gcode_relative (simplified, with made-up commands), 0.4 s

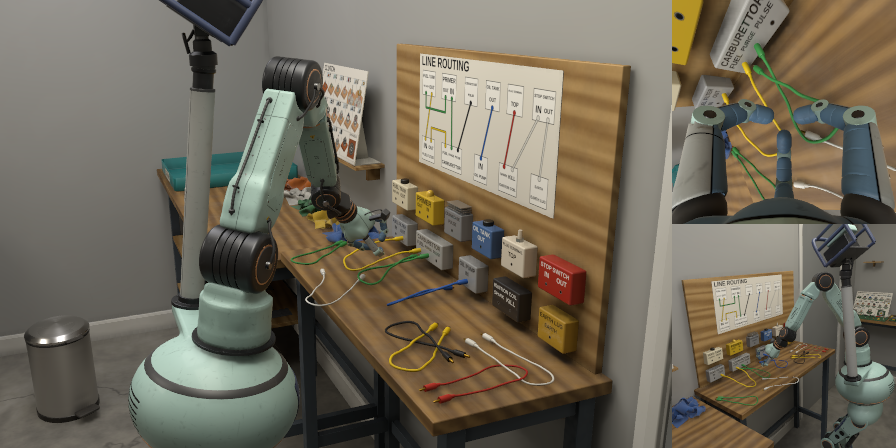R 420 346 98, 64 21 -73, -70 -23 -68, 25, tips 0 -21 133, 18 10 133, -18 10 133. Base. Camera -288 -1295 714, 32 90 -29, 94 -35 -2

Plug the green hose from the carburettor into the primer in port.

G91 G1 X-3.3 Y-2.1 Z-3.6 A-0.4 B0.8 C1.1 S25.3
